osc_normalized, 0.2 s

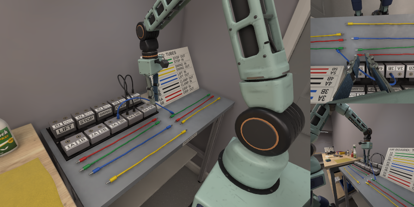R 454 -115 147, -15 -2 -99, -14 99 0, 20. Base. Camera 42 395 518, 53 -67 -52, -77 -64 4

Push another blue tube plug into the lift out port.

[-0.039, -0.192, -0.059, -0.042, 0.140, 0.352, 0.71, 0.000, 0.000, 0.000]
